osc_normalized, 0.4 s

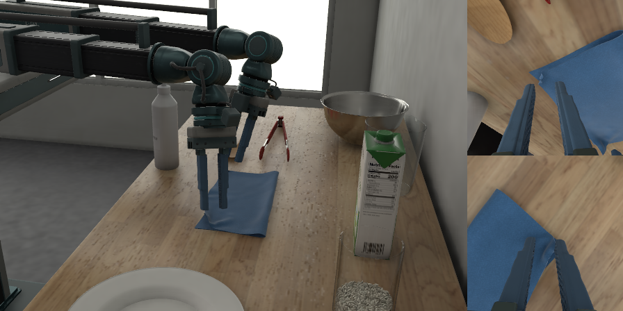R 727 -364 47, 10 -32 -94, -85 -52 9, 24. L 717 -133 47, -22 -24 -94, 88 -46 -9, 24. Camera 916 -1172 488, -17 91 -39, 98 19 1

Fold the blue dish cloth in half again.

[-0.001, -0.005, 0.037, 0.000, 0.000, 0.000, 0.40, 0.002, -0.002, 0.036, 0.000, 0.000, 0.000, 0.40]
